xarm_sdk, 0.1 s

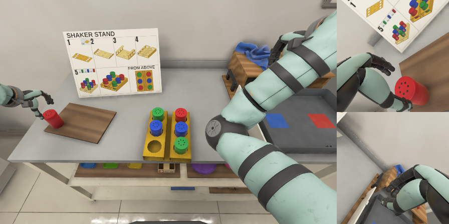R 513 -291 1133, 14 -1 -99, 99 -5 14, 12, tips 13 27 104, 17 52 106, 3 52 105. L 538 473 925, 0 0 -100, -100 -7 0, 64, tips 12 -1 104, 17 -77 105, 3 -77 105. Base. Head 0 42. Camera 141 2 1368, 65 0 -76, 0 -100 0
right.set_servo_cartesian([513.4, -290.5, 1132.9, 172.2, 0.3, 86.8])
right.set_gripper_position(131)
right.move_thumb(13.0, 26.8, 104.2)
right.move_index(17.4, 52.1, 105.6)
right.move_middle(3.2, 51.6, 105.2)
left.set_servo_cartesian([537.6, 473.1, 924.7, -179.9, -0.1, -86.2])
left.set_gripper_position(672)
left.move_thumb(12.4, -1.1, 104.4)
left.move_index(17.2, -77.4, 105.3)
left.move_middle(3.2, -77.5, 105.3)
base.move(0.0, 0.0, 0.0)
head.move(-0.1, 42.0)

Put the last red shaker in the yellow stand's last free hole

right.set_servo_cartesian([513.3, -290.5, 1132.9, 172.2, 0.3, 86.8])
right.set_gripper_position(134)
right.move_thumb(13.0, 26.2, 104.0)
right.move_index(17.4, 52.1, 104.8)
right.move_middle(3.1, 52.1, 105.1)
left.set_servo_cartesian([532.9, 473.0, 910.7, -179.9, -0.2, -86.2])
left.set_gripper_position(673)
left.move_thumb(12.3, -1.2, 104.4)
left.move_index(17.2, -78.1, 105.1)
left.move_middle(3.2, -77.7, 105.4)
base.move(-0.1, 0.0, 0.0)
